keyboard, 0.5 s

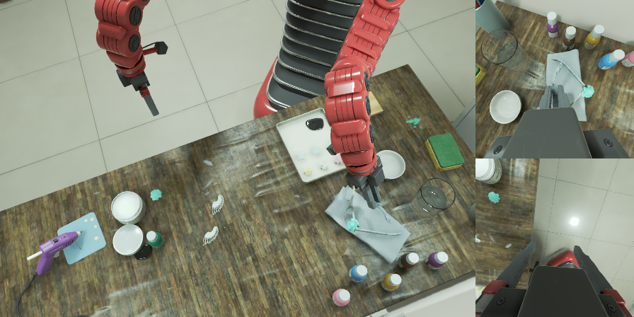R -307 875 601, 0 100 0, -43 0 90, 80. L 265 937 317, 35 88 -31, -66 1 -75, 11. Camera 1021, -7 90 43, 100 7 0

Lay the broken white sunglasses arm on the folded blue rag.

L> d2 s1 x2
